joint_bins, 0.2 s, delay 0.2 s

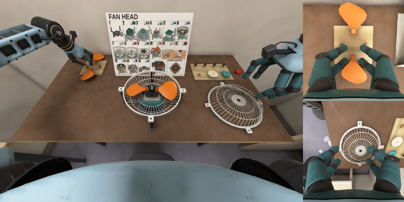R joints 123 84 -90 120 -70 115 -139, 345 -350 196, 0 0 -100, 100 -1 0, 65, tips 18 -41 131, 19 41 131, -19 41 131, -19 -42 131. L joints 108 54 -113 74 -85 62 -71, 637 378 70, 42 -1 -91, -1 -100 0, 28, tips 19 22 131, 19 -22 131, -19 -22 131, -19 22 131. Torso joints 577. Base. Head 0 57. Camera 123 0 444, 54 0 -84, 0 -100 0

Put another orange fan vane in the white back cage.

128 128 128 128 128 128 128 149 128 128 128 128 128 128 128 128 128 128 128 128 124 128 128 128 126 124 129 36 128 121 128 128 134 128 128 135 128 128 122 128 128 128 128 128 128 128
